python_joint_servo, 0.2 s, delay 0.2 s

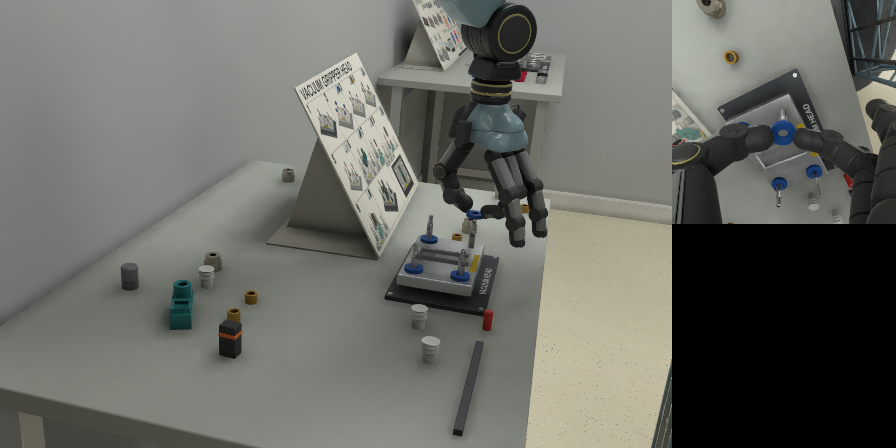R joints -32 86 -15 138 -22 -46 -113, 295 24 94, 0 0 -100, -93 36 0, 19, tips 0 -23 158, 30 95 176, 0 19 160, -30 95 176. Torso joints 910. Base. Camera 49 1141 488, 37 -86 -35, -91 -41 5
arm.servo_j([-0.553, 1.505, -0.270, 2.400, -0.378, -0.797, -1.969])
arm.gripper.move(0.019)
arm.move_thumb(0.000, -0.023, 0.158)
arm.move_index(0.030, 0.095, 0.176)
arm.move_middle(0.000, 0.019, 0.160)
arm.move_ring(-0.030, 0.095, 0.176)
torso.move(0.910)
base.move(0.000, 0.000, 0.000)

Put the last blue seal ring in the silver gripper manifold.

arm.servo_j([-0.553, 1.522, -0.268, 2.384, -0.375, -0.798, -1.967])
arm.gripper.move(0.004)
arm.move_thumb(0.000, -0.016, 0.155)
arm.move_middle(0.000, 0.009, 0.155)
